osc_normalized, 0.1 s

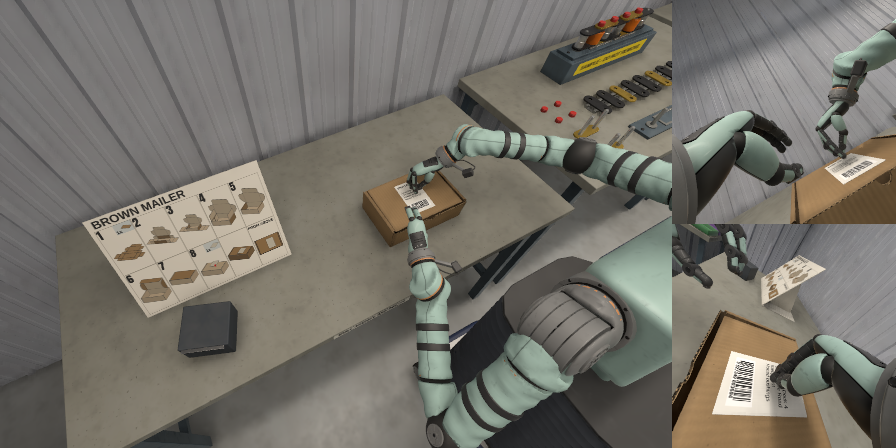R 548 124 104, -11 22 -97, 50 86 13, 0, tips 11 41 102, 18 37 104, 3 39 103. L 441 218 157, 75 -41 -52, -57 -2 -82, 27, tips 13 -19 104, 18 -59 105, 4 -58 105. Base. Camera 69 624 896, 50 -24 -83, -46 -89 -2

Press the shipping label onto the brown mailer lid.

[-0.005, 0.001, -0.020, 0.000, 0.000, 0.000, 1.00, 0.000, 0.000, 0.000, 0.000, 0.000, 0.000, 0.000, 0.000, 0.000, 0.006, 0.137, 0.034, 0.000, 0.000, 0.000, 0.33, 0.000, 0.000, 0.000, 0.000, 0.000, 0.000, 0.000, 0.000, 0.000, 0.000, 0.000, 0.000]
